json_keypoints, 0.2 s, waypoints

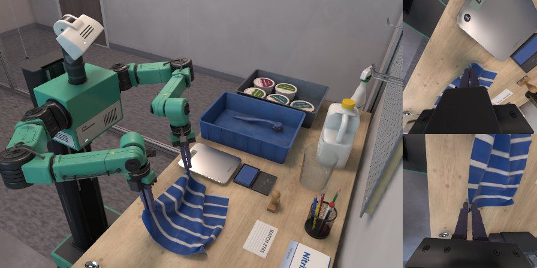R 481 -176 1006, 18 -1 -98, 98 8 18, 8. L 483 51 1008, 18 -2 -98, 72 69 12, 2. Camera 936 -700 1807, -38 71 -60, 87 49 3
{"right": {"points": [459.9, -174.8, 1124.5, 467.7, -176.9, 1003.9, 494.9, -174.6, 1008.9]}, "left": {"points": [461.2, 53.7, 1125.5, 490.7, 58.7, 1008.8, 474.8, 43.5, 1006.2]}}

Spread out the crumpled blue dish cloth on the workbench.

{"right": {"points": [435.7, -175.7, 1094.6, 434.8, -177.5, 973.8, 462.5, -175.5, 976.8]}, "left": {"points": [437.0, 53.3, 1094.4, 459.3, 59.0, 976.0, 441.6, 44.0, 974.3]}}
